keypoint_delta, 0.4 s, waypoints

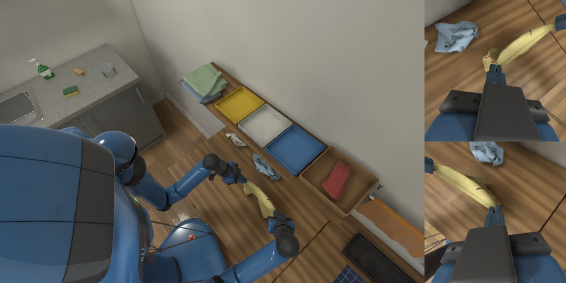R 198 960 220, 7 78 62, 99 1 -12, 2. L 66 959 383, 62 78 -7, -12 0 -99, 2. Base. Camera 1138, -7 84 54, 100 9 0

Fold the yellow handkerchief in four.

R485528475507503495498502496 L486528472498502507496502498 B500500500
